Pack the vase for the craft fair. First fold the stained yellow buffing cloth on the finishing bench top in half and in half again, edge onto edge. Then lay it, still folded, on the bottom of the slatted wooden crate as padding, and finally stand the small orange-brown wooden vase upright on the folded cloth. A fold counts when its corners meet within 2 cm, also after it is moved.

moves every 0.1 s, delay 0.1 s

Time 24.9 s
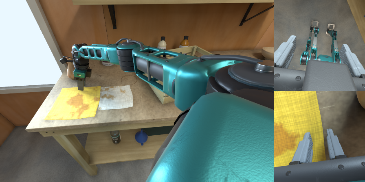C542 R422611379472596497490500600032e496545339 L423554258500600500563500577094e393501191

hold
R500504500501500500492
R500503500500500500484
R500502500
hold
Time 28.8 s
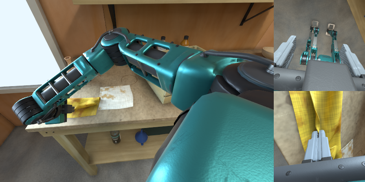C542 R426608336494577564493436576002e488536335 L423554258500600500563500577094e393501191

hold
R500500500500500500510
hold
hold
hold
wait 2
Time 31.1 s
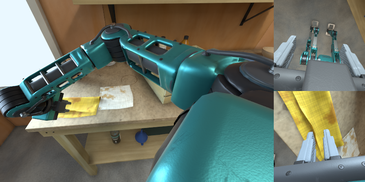C542 R426598333497579561516440579020e488533335 L423554258500600500563500577094e393501191

R500499500500501500500
R500500500
hold
R500501501499499500500
R499502501496498500500
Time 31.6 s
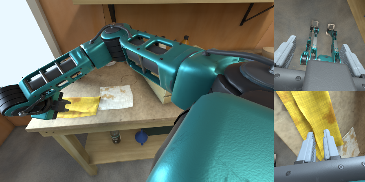C542 R426598333497580559516442580020e489533335 L423554258500600500563500577094e393501191

R498504502492497499503
R498505503488496498500
R497506504485495498505
R497507504484494497500
R497506504484494497500
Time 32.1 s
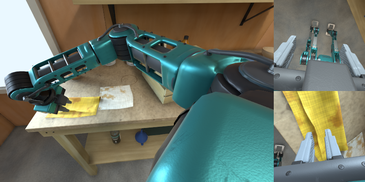C542 R425601335497593537505463593025e494534339 L423554258500600500563500577094e393501191

R497506503484494498500
R498506504484494498504
R498505504484494498500
R498505503484495498500
R498505502485495498500
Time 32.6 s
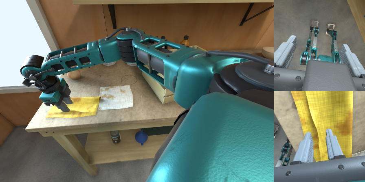C542 R424604337498600509495491599029e497538340 L423554258500600500563500577094e393501191

R498505501488495498503
R498505501492497499500
R499508502495499499500
R500510502
R500511500
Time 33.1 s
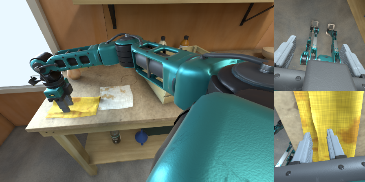C542 R423608338501600495490505599032e495542339 L423554258500600500563500577094e393501191

R500512500
R500509500
R500504500
hold
hold
R500501502498500500494
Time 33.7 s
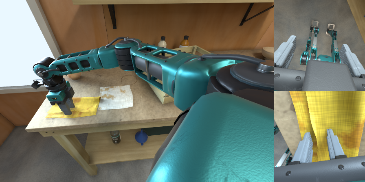C542 R423611338501600495490505599032e495543338 L423554258500600500563500577094e393501191

R500501503496500500487
R500501504496500500500
R500501504497500499486
R500501503497500499500
R500501503496500500495
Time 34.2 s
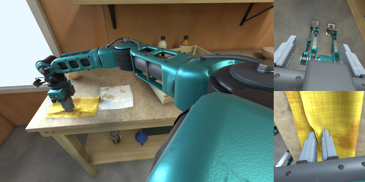C542 R423611339501599489490511599013e494544338 L423554258500600500563500577094e393501191

R500501504495500500500
R500501503494500499495
R500501503496500499500
R500501503498500500500
R500502503499500500500
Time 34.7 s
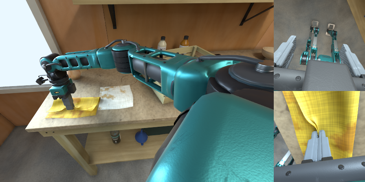C542 R422611341502598481490519598003e493545337 L423554258500600500563500577094e393501191

hold
hold
R500501501501500500500
R501499499503499500500
R502496496506499500500
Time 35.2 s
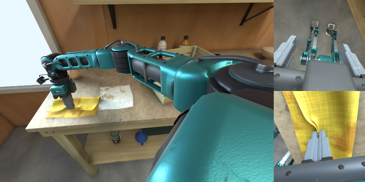C542 R423611341502598483490518598003e493545337 L423554258500600500563500577094e393501191

R503496493506498501500
R503497490505497501500
R503499489504498500500
R503501489503498500500
R503501493
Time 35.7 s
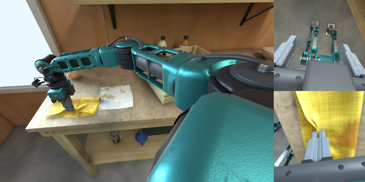C542 R424610336501600491486509599003e496543339 L423554258500600500563500577094e393501191

R501500498
hold
hold
hold
R500502500
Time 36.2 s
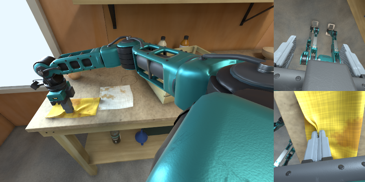C542 R425610335501600492485508599003e496543339 L423554258500600500563500577094e393501191

R500504501
R500504501
R500502500498500500510
R501501497497500500508
R501501495498500500519
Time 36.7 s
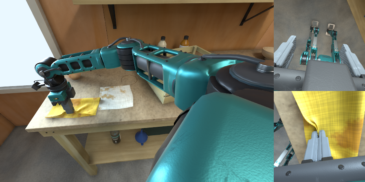C542 R425611335501599489485511598008e497544339 L423554258500600500563500577094e393501191

R501500494501499500500
R501501494503500500520
R501501494504500500500
R501501496503500500500e501495501
R501501497
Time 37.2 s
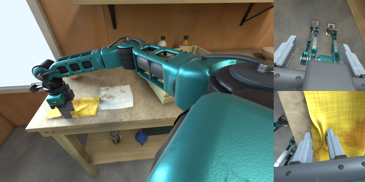C542 R425611332501600494485506599032e497542340 L423554258500600500563500577094e393501191

R500499499
R500492500500502501500
R499484500501505501500
R496482502502509501500
R493485503502512502500
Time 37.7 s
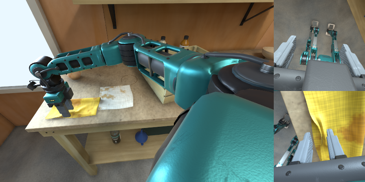C542 R424605332499600496495504600032e497539341 L423554258500600500563500577094e393501191

R493490503503515502500
R493493504503517503500
R492495504503517503500
R491496505503517503500
R490497505503517503500
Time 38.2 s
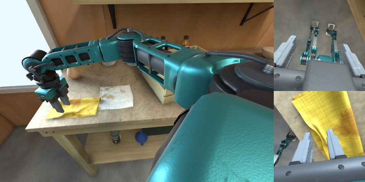C542 R420601334493600503527499596032e496537340 L423554258500600500563500577094e393501191

R491496506503517503500
R492496505503517502500
R491497505504517502500
R491497505504517503500
R491497505503517503500
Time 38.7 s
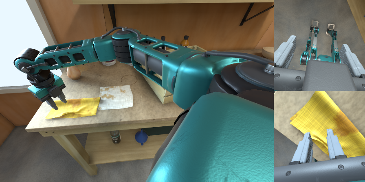C542 R415600337491599511555495584032e493536338 L423554258500600500563500577094e393501191

R492498505503517503500
R492498506503517503500
R491499506503517503500
R490500506503517503500
R490501506503517503500
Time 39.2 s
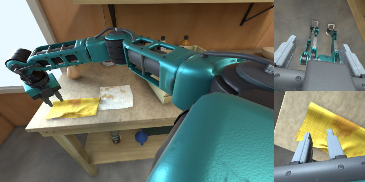C542 R409599341491597521581496558032e488536335 L423554258500600500563500577094e393501191

R490501505503517502500
R489502506504517502500
R489503506504517503500
R490504506503517503500
R490504506503517503500
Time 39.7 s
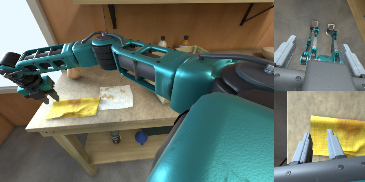C542 R404600344494596528595497531032e480537328 L423554258500600500563500577094e393501191

R490504505503516503500
R491504505503515503500
R494503504503511502500
R496501502502507501500
R498500501
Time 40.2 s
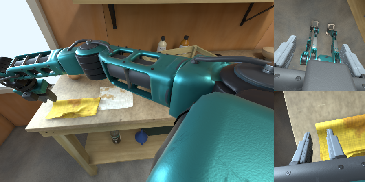C542 R400602346498594534600500506032e474539320 L423554258500600500563500577094e393501191

hold
R500500500500500500500
hold
R500501500
R502507501497500500500
R504514501495500500500
R505516501495500500500
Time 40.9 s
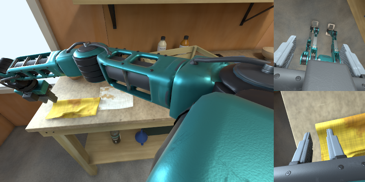C542 R401606346498595530600500506032e474541320 L423554258500600500563500577094e393501191

R504515500497500500500
R501512500
R500510499
R500506499
hold
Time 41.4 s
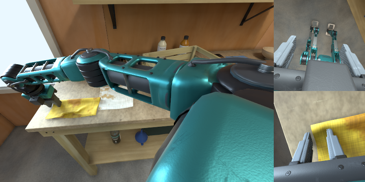C542 R402611346498596528600500506032e474544319 L423554258500600500563500577094e393501191

R500503500499500499492
hold
R500502500500500500500
R500502500
hold
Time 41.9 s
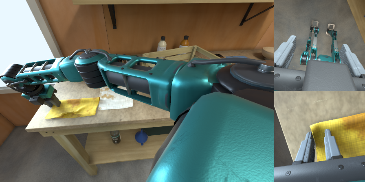C542 R402611346499596528600500506024e474544319 L423554258500600500563500577094e393501191

hold
R500502500500500500490
R500502500500500500490
hold
hold
R500503500500500501494
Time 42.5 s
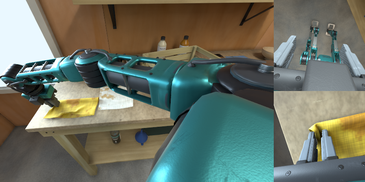C542 R402611346499596528600500506014e474544319 L423554258500600500563500577094e393501191

hold
hold
hold
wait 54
R500501500
R502495500498499502500
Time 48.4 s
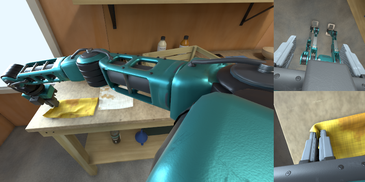C542 R402610346498596528600500506008e474544320 L423554258500600500563500577094e393501191

R505488501497499504500
R510484502496499507500
R516486501495498509500
R526490502494497511500
R534495502492497513500
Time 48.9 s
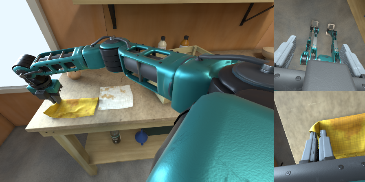C542 R410604347483597520598515509008e492540337 L423554258500600500563500577094e393501191

R539500502491498514500
R542503502492499514500
R543503502492499514500e567505517
R543503502492498514500e566503510
R542503502492498514500e564501504
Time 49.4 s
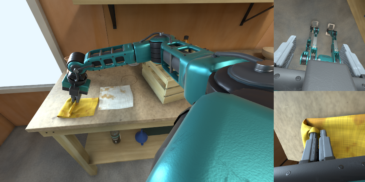C542 R435605348454589503589545507008e529543349 L423554258500600500563500577094e393501191

R539504501493499513500
R531504501495499509500
R523504502497499504500
R518506502
R515506501
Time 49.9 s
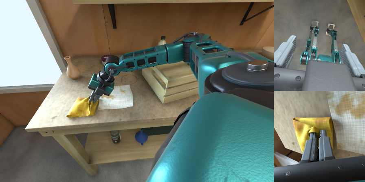C542 R449606349444583497583556505008e551542348 L423553258500600500563500577094e393501191

R509504500500500500500
hold
hold
hold
hold
R500497503
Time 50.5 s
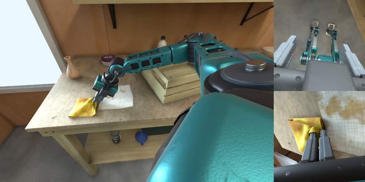C542 R451607349444583497583556505008e553542347 L423553258500600500563500577094e393501191

R501495506
R502497508
R502500508
R501501505
hold
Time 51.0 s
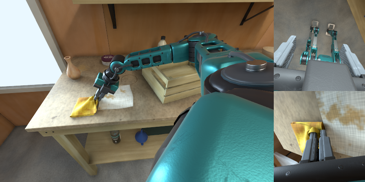C542 R452606352444583497583556505008e553542347 L423553258500600500563500577094e393501191

hold
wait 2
R501501500500500500506
R502501500500500500513
R502501500
R502501500
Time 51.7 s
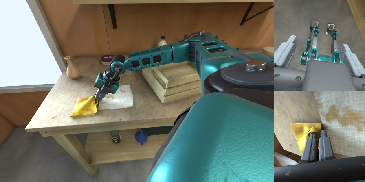C542 R452606352444583497583556505021e554542347 L423553258500600500563500577094e393501191

hold
R501500500
R504494500
R507487500
R507484501500500497500
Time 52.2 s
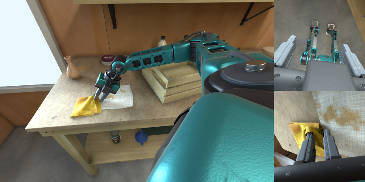C542 R454605352444583497583556505021e556541347 L423553258500600500563500577094e393501191

R504484500500500493503
R497485498500500488500
R489487496501500485518
R479492494501500483500
R470496491501500482520
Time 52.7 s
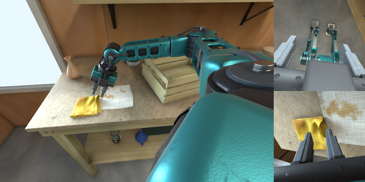C542 R452597351462592498592538505037e543538350 L423553258500600500563500577094e393501191

R467499489501500482500
R468501489501500483506
R468505488501500484500
R469509488502500485500
R477509491502500489500
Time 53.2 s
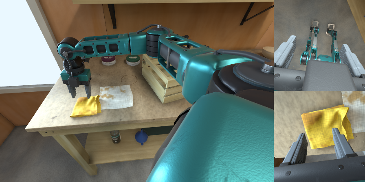C542 R434598345494600499600506506054e508538345 L423553258500600500563500577094e393501191

R485506494501500493500
R494503498
R498501499
hold
R500500500
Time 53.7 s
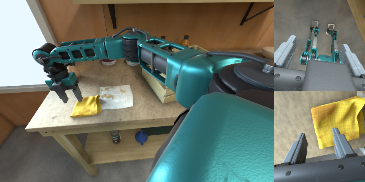C542 R429600343503600500600497506054e500538342 L423553258500600500563500577094e393501191

R501500501500500500496
R507499501
R515498500500500499488e512495506
R526497501
R534497501500500499496
R537500500
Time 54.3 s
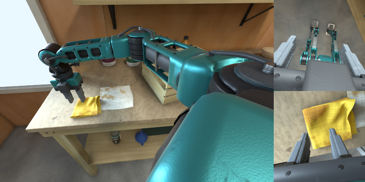C542 R438600343504600501600496506038e510537346 L423555258500600500563500577094e393502191

R535502499
R527503499
R517502500
R508501500
R503500500500500499497
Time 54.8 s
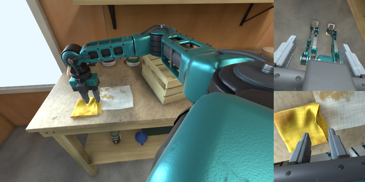C542 R452601343505600501600495506038e522537349 L423554258500600500563500577094e393502191

R500500500500500499497
hold
hold
R500500500
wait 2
R500502499500497500500
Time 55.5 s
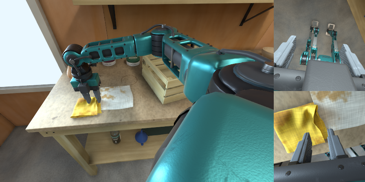C542 R452601343506600501600494507035e522537349 L423554258500600500563500577094e393501191

R500505497500494500495
R500508495500491499500
R500510495500489498494
R500510496500492499500
R500509497500496499500
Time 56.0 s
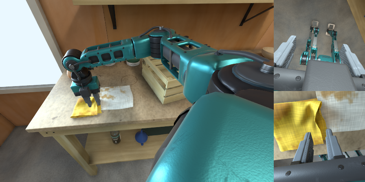C542 R452606341507600502597493522029e521539349 L423554258500600500563500577094e393501191

R500510498500498500500
R499511500500499500500
R500512500
R500511500
R500506500
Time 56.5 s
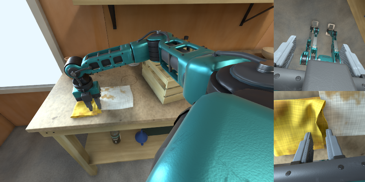C542 R452611340508600502597492523029e520542348 L423554258500600500563500577094e393501191

hold
hold
R499502500500500499495
R497502499501500498489
R496502499501500498500
R498501500500500498492
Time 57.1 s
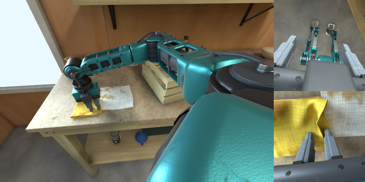C542 R451611340509600502597491523018e517542348 L423554258500600500563500577094e393502191

R498501500500500498500
R497501500501500497496
R497501499501500497500
R497501499501501497495
R497502500501501497500
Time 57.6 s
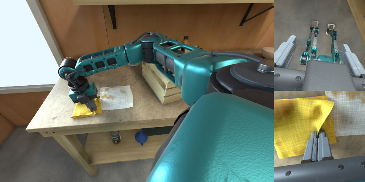C542 R449611340514599503596486523002e513542347 L423554258500600500563500577094e393502191

R497502500
hold
hold
hold
R500501500
R501499500499498501500
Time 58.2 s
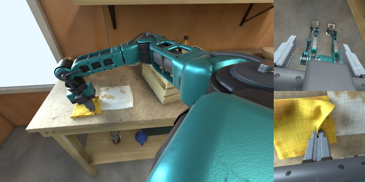C542 R449611340515599504596484523002e512542346 L423554258500600500563500577094e393502191

R503496501499496503500
R505496503499494504500
R505497503499492505500
R505499503499493503500
R504501502499495502500
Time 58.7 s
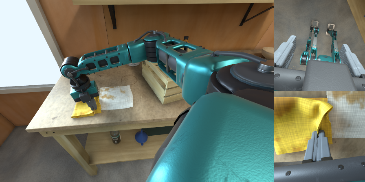C542 R451610341509600503594491534002e518541348 L423554258500600500563500577094e393501191

R502501501499497501500
hold
hold
R500502500
R500503500
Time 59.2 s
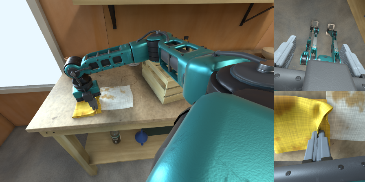C542 R452611341508600503593492536002e519541348 L423554258500600500563500577094e393501191

R500503500501500499500
R500502500501500498510
R502501501501500497509
R505500502502500496520
R505500502500500499500
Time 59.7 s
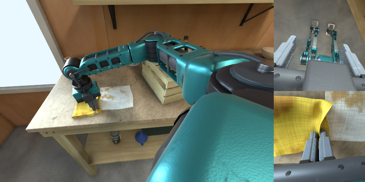C542 R453611342512599505593487536012e518541348 L423554258500600500563500577094e393502191

R506501502499499503519
R506501502499500504500
R505501502498500503500
R502501501499500502500
R501500500
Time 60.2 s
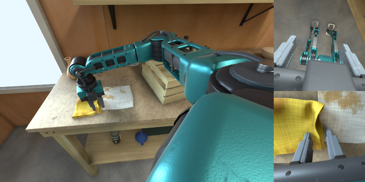C542 R455611343506600503593493536031e523541349 L423554258500600500563500577094e393502191

R501492498500503500500
R502485497499506501500
R502486496499509503500
R502492494500512503500e508493502
R501496492500515504500e506497501
